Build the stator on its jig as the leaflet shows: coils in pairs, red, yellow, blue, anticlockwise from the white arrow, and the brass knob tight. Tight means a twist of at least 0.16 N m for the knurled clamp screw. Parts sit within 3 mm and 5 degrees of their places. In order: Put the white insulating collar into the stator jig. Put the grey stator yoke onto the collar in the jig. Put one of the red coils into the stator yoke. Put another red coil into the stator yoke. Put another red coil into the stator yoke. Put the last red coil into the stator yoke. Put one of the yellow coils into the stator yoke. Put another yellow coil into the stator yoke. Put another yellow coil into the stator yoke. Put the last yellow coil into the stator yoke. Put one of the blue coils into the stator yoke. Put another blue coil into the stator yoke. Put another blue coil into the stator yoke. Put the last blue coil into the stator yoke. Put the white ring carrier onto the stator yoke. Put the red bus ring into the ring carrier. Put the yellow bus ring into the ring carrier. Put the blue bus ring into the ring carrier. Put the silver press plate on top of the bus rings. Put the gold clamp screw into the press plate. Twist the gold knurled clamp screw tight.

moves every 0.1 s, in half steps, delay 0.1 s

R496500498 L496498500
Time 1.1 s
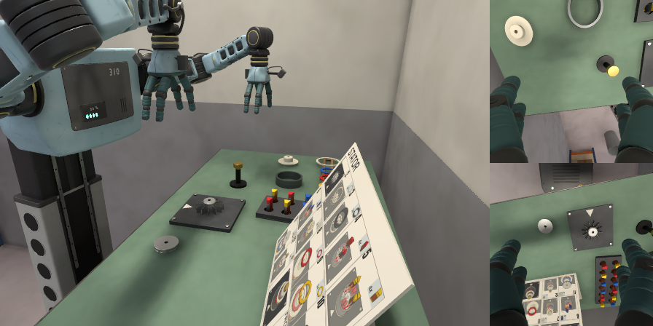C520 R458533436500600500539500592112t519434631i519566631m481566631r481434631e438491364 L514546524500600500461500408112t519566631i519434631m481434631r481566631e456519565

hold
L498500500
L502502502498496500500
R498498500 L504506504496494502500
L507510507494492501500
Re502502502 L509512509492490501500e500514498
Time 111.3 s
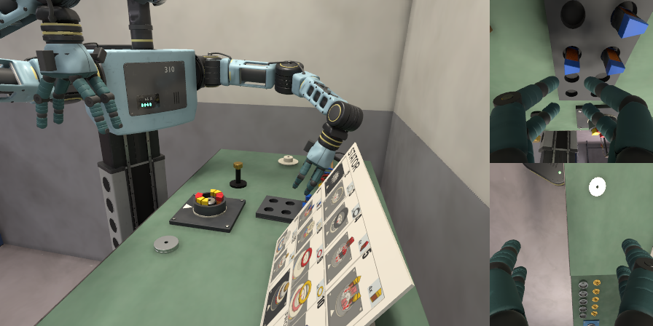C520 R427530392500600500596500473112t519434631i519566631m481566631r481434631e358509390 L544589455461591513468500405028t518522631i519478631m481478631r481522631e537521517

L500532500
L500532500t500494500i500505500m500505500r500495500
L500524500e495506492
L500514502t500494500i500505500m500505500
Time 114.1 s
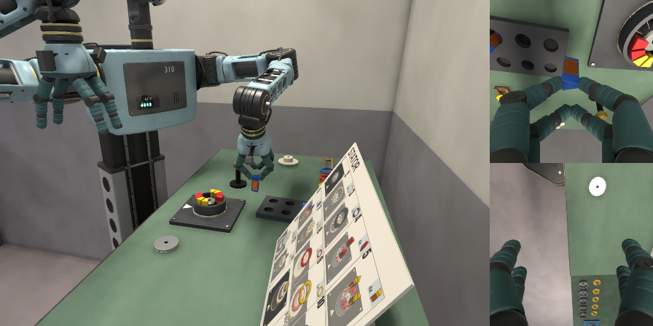C520 R427530391500600500596500473112t519434631i519566631m481566631r481434631e359509390 L510577451507591540402500518013t518514631i519484631m481494627r481505627e529511499

L395498479500622500500
L399502479500614500500
L411506482502600500500
L433514486502576502500
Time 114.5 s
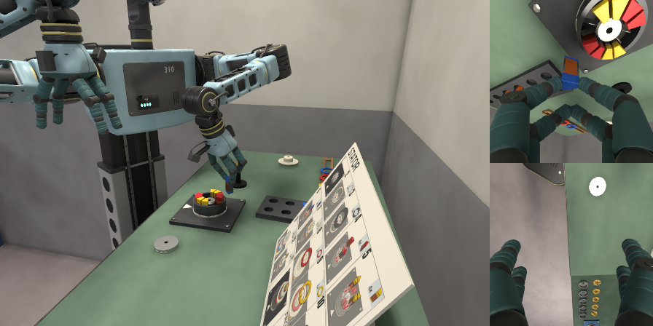C520 R427530391500600500596500473112t519434631i519566631m481566631r481434631e359509390 L492577446533591524440501580013t518514631i519484631m481494627r481505627e521509490

L455520492500550502500
L476516498500528502500
hold
L496504502
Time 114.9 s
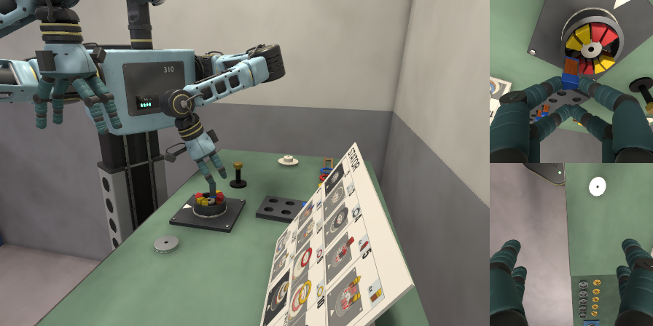C520 R427530391500600500596500473112t519434631i519566631m481566631r481434631e359509390 L483580444539591513469500595013t518514631i519484631m481494627r481505627e517509486

L498500502
hold
hold
L500508502500498500500
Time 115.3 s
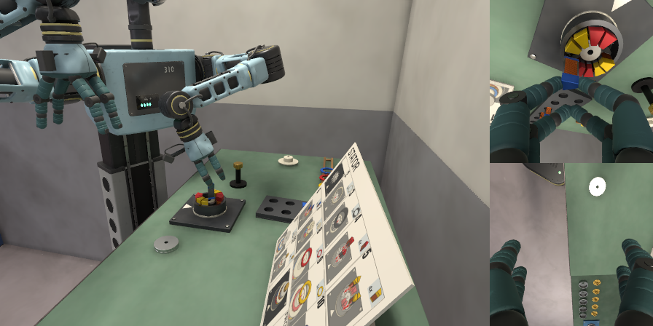C520 R427530391500600500596500473112t519434631i519566631m481566631r481434631e359509390 L483580444539591511473500596013t518514631i519484631m481494627r481505627e517510485

L502520502
L500532504500496500500
L500538504
L500542504498496500500
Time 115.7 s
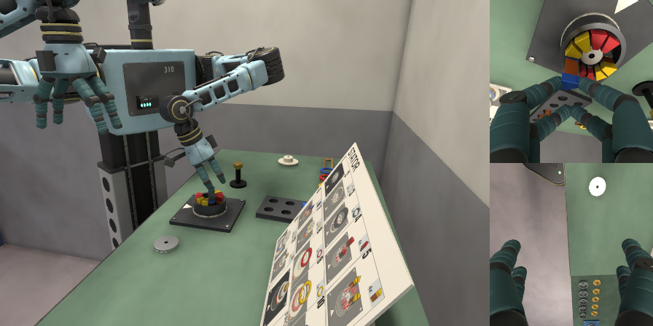C520 R427530391500600500596500473112t519434631i519566631m481566631r481434631e359509390 L483584444539591512472500596013t518514631i519484631m481494627r481505627e517511485

L500544504
L500540504498496500500e495516494
L500534504
L500522502
